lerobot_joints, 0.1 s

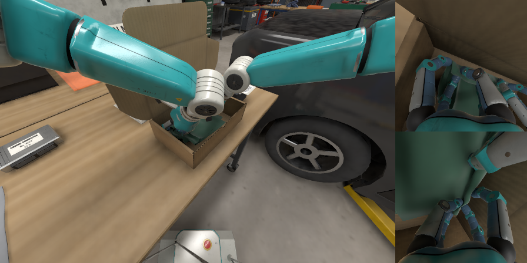R joints 60 18 -83 58 63 -30 32, 562 -15 822, 38 43 -82, 76 35 54, 1, tips 0 -5 123, 32 0 124, 0 9 123, -31 0 123. L joints 67 6 -97 67 -135 86 117, 466 68 829, 41 40 -82, 76 35 55, 2, tips 0 6 124, 32 0 124, 0 -9 123, -56 0 128. Torso joints 554. Base. Head 0 48. Camera 153 -1 1146, 67 0 -74, 0 -100 0
{"right_j1.pos": 59.8, "right_j2.pos": 17.9, "right_j3.pos": -82.7, "right_j4.pos": 57.7, "right_j5.pos": 63.0, "right_j6.pos": -30.3, "right_j7.pos": 31.6, "right_grip.pos": 0, "right_thumb_x.pos": 0.0, "right_thumb_y.pos": -5.4, "right_thumb_z.pos": 123.5, "right_index_x.pos": 32.0, "right_index_y.pos": 0.0, "right_index_z.pos": 123.5, "right_middle_x.pos": 0.0, "right_middle_y.pos": 8.5, "right_middle_z.pos": 122.8, "right_ring_x.pos": -31.3, "right_ring_y.pos": 0.0, "right_ring_z.pos": 123.0, "left_j1.pos": 67.3, "left_j2.pos": 5.6, "left_j3.pos": -96.6, "left_j4.pos": 67.3, "left_j5.pos": -135.2, "left_j6.pos": 85.9, "left_j7.pos": 117.2, "left_grip.pos": 1, "left_thumb_x.pos": 0.0, "left_thumb_y.pos": 5.9, "left_thumb_z.pos": 123.7, "left_index_x.pos": 31.8, "left_index_y.pos": 0.0, "left_index_z.pos": 123.5, "left_middle_x.pos": 0.0, "left_middle_y.pos": -9.3, "left_middle_z.pos": 123.2, "left_ring_x.pos": -55.7, "left_ring_y.pos": 0.0, "left_ring_z.pos": 128.1, "t1.pos": 554.0, "forward.pos": 0.0, "left.pos": 0.0, "turn_left.pos": 0.0, "pan.pos": -0.1, "tilt.pos": 48.0}

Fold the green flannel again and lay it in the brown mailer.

{"right_j1.pos": 59.9, "right_j2.pos": 17.6, "right_j3.pos": -82.6, "right_j4.pos": 57.2, "right_j5.pos": 63.5, "right_j6.pos": -30.3, "right_j7.pos": 31.1, "right_grip.pos": 0, "right_thumb_x.pos": 0.0, "right_thumb_y.pos": 10.0, "right_thumb_z.pos": 114.2, "right_index_x.pos": 32.7, "right_index_y.pos": 0.0, "right_index_z.pos": 124.2, "right_middle_x.pos": 0.0, "right_middle_y.pos": -10.7, "right_middle_z.pos": 110.4, "right_ring_x.pos": -31.7, "right_ring_y.pos": 0.0, "right_ring_z.pos": 123.7, "left_j1.pos": 66.9, "left_j2.pos": 4.6, "left_j3.pos": -96.9, "left_j4.pos": 64.6, "left_j5.pos": -134.1, "left_j6.pos": 86.1, "left_j7.pos": 115.4, "left_grip.pos": 7, "left_thumb_x.pos": 0.0, "left_thumb_y.pos": 10.0, "left_thumb_z.pos": 123.8, "left_index_x.pos": 31.9, "left_index_y.pos": 0.0, "left_index_z.pos": 123.6, "left_middle_x.pos": 0.0, "left_middle_y.pos": -12.9, "left_middle_z.pos": 123.3, "left_ring_x.pos": -49.7, "left_ring_y.pos": 0.0, "left_ring_z.pos": 129.2, "t1.pos": 553.7, "forward.pos": 0.1, "left.pos": 0.0, "turn_left.pos": 0.0, "pan.pos": -0.1, "tilt.pos": 48.0}
